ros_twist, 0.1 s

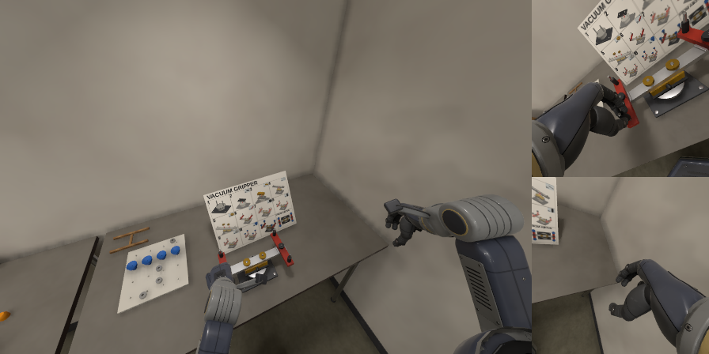R 393 -391 369, 0 0 -100, 92 -39 0, 44, tips 15 18 124, 24 76 125, 6 76 125, -10 40 66, -22 39 59. L 378 103 148, 4 1 -100, -94 -34 -4, 7, tips 14 -36 124, 24 -57 125, 6 -58 125, -10 -43 56, -22 -42 51. Base. Camera 118 -8 804, 79 -5 -61, -7 -100 0

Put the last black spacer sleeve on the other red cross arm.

right_twist: {linear: {x: 0.000, y: 0.000, z: 0.000}, angular: {x: 0.00, y: 0.00, z: 0.00}}
right_gripper: {position: 0.044}
right_thumb: {thumb_x: 0.000, thumb_y: 0.000, thumb_z: 0.000}
right_index: {index_x: 0.000, index_y: 0.000, index_z: 0.000}
right_middle: {middle_x: 0.000, middle_y: 0.000, middle_z: 0.000}
right_ring: {ring_x: 0.000, ring_y: 0.000, ring_z: 0.000}
right_little: {little_x: 0.000, little_y: 0.000, little_z: 0.000}
left_twist: {linear: {x: 0.006, y: -0.001, z: -0.040}, angular: {x: 0.00, y: 0.00, z: 0.00}}
left_gripper: {position: 0.000}
left_thumb: {thumb_x: 0.000, thumb_y: 0.000, thumb_z: 0.000}
left_index: {index_x: 0.000, index_y: 0.000, index_z: 0.000}
left_middle: {middle_x: 0.000, middle_y: 0.000, middle_z: 0.000}
left_ring: {ring_x: 0.000, ring_y: 0.000, ring_z: 0.000}
left_little: {little_x: 0.000, little_y: 0.000, little_z: 0.000}
cmd_vel: {linear: {x: 0.000, y: 0.000}, angular: {z: 0.00}}
